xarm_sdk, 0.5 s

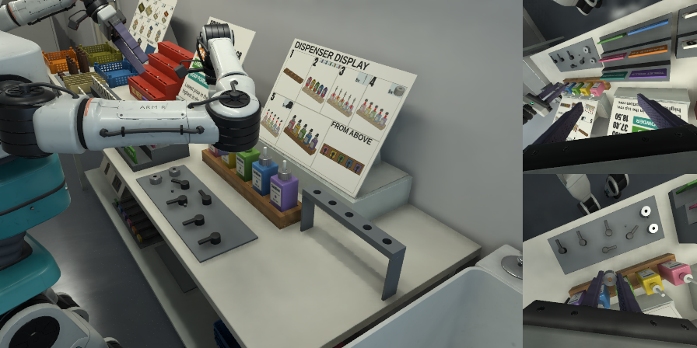R 467 -228 975, 0 0 -100, 72 70 0, 30. L 540 174 1090, 21 -60 -77, 41 77 -48, 128. Base. Camera -177 -895 1445, 66 55 -51, 64 -77 0
right.set_servo_cartesian([467.5, -227.6, 975.1, -179.9, 0.1, 134.3])
right.set_gripper_position(200)
left.set_servo_cartesian([539.7, 173.7, 1090.2, -148.2, 24.3, 166.1])
left.set_gripper_position(850)
base.move(0.0, 0.0, 0.0)

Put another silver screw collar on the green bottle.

right.set_servo_cartesian([488.8, -221.5, 998.9, -179.7, 0.3, 155.6])
right.set_gripper_position(0)
base.move(-0.1, 0.1, 0.0)
